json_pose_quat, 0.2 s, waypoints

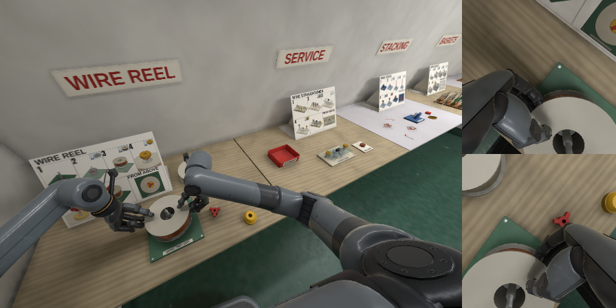R 471 57 117, -10 75 -65, 7 -64 -76, 27, tips 17 25 124, 25 68 125, 6 68 125, -13 40 67. L 466 195 116, -5 -76 -65, -3 -65 76, 27, tips 16 -25 124, 25 -69 125, 6 -69 125, -13 -40 66. Base. Camera 134 -22 657, 71 -21 -67, -28 -96 0
{"right": {"position": [0.471, 0.057, 0.117], "rotation": [0.418, -0.906, -0.054, 0.031], "gripper": 0.027, "thumb": [0.017, 0.025, 0.124], "index": [0.025, 0.068, 0.125], "middle": [0.006, 0.068, 0.125], "ring": [-0.013, 0.040, 0.067]}, "left": {"position": [0.466, 0.195, 0.116], "rotation": [0.416, 0.909, -0.022, -0.016], "gripper": 0.027, "thumb": [0.016, -0.025, 0.124], "index": [0.025, -0.069, 0.125], "middle": [0.006, -0.069, 0.125], "ring": [-0.013, -0.040, 0.066]}, "base": [0.000, 0.000, 0.000]}

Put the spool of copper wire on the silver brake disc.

{"right": {"position": [0.468, 0.061, 0.114], "rotation": [0.423, -0.904, -0.059, 0.032], "gripper": 0.012, "index": [0.024, 0.055, 0.121], "middle": [0.006, 0.057, 0.121]}, "left": {"position": [0.464, 0.189, 0.114], "rotation": [0.420, 0.907, -0.025, -0.013], "gripper": 0.012, "index": [0.024, -0.057, 0.122], "middle": [0.006, -0.057, 0.121]}, "base": [0.000, 0.000, -0.001]}
